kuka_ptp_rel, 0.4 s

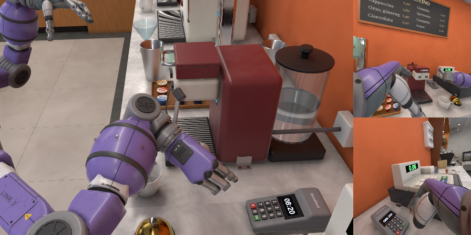R joints 115 95 -75 123 -150 113 -41, 393 -585 146, 52 -50 -69, -50 -83 22, 0, tips 21 44 80, 18 48 125, 6 44 74, -10 41 66. L joints 95 20 -11 108 91 -86 36, 442 12 298, -24 -74 -63, -68 59 -43, 96, tips 15 12 123, 21 -106 124, 4 -106 125, -13 -107 122. Torso joints 405. Camera -17 -813 638, 59 54 -60, 67 -75 -1

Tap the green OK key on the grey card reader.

R: PTP_REL {A1 0.08, A2 0.09, A3 0.19, A4 0.29, A5 0.12, A6 0.28, A7 -0.10}
